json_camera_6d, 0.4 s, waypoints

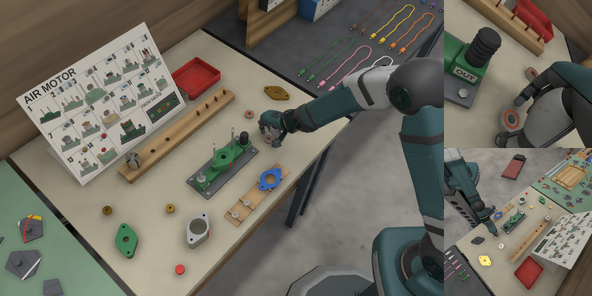R 146 -34 1185, -1 56 83, -52 -71 48, 27, tips 15 17 124, 15 76 125, 6 44 74. Base. Camera 964, 0 -58 -82
{"arm": {"position": [0.146, -0.034, 1.185], "rotation": [-0.854, 0.424, -0.302, -0.520, -0.709, 0.476], "gripper": 0.027, "thumb": [0.015, 0.017, 0.124], "index": [0.015, 0.076, 0.125], "middle": [0.006, 0.044, 0.074]}, "base": [0.000, 0.000, 0.000]}

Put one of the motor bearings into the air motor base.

{"arm": {"position": [0.147, -0.033, 1.186], "rotation": [-0.853, 0.424, -0.304, -0.521, -0.709, 0.475], "gripper": 0.021, "thumb": [0.015, 0.022, 0.124], "index": [0.015, 0.073, 0.125], "middle": [0.006, 0.044, 0.074]}, "base": [0.000, 0.000, 0.000]}
